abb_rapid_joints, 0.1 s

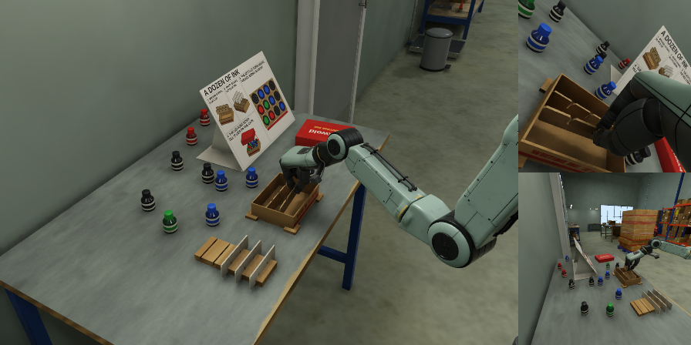R joints -19 9 95 6 -58 -20, 637 217 79, 22 -4 -98, 81 57 15, 0, tips 19 44 149, 23 61 150, 8 52 78, -14 50 70. Torso joints 780. Base. Camera -359 581 842, 80 -21 -56, -26 -97 -1
MoveAbsJ [-18.6,9.2,95.2,5.6,-58.0,-19.9], vmax, fine, tool0;
g_MoveTo 0.0;
Set_thumb [19.5,44.0,148.8];
Set_index [22.6,60.6,149.8];
Set_middle [8.0,52.2,77.9];
Set_ring [-13.7,50.1,69.6];
Set_torso [780.0];
Set_base [0.0,0.0,0.0];

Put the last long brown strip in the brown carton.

MoveAbsJ [-18.2,9.8,95.0,6.3,-59.3,-19.9], vmax, fine, tool0;
Set_thumb [21.2,55.0,145.6];
Set_index [23.5,56.4,147.0];
Set_middle [8.0,53.2,76.5];
Set_ring [-13.7,50.7,68.3];
Set_base [0.2,0.0,0.0];
